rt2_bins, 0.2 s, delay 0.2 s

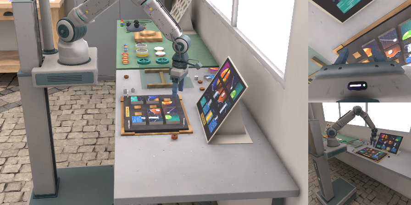R 532 -285 79, -5 3 -100, -49 -87 0, 70. Base. Camera 228 -2016 822, 10 90 -41, 99 -11 0

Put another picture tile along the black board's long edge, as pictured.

0 156 167 128 128 132 193 92 128 128 128
